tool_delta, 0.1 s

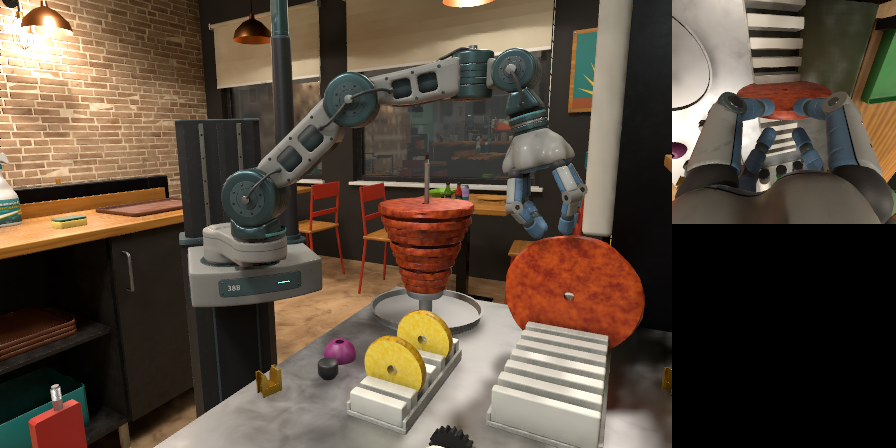R 361 150 743, 22 97 -14, 19 -19 -96, 41, tips 0 -30 158, 30 0 157, 0 30 158, -30 0 158. Base. Camera 382, 0 19 98, 100 3 0

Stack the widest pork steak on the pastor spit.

R500500527500500500500i500500500m500500500r499500500 B500500500
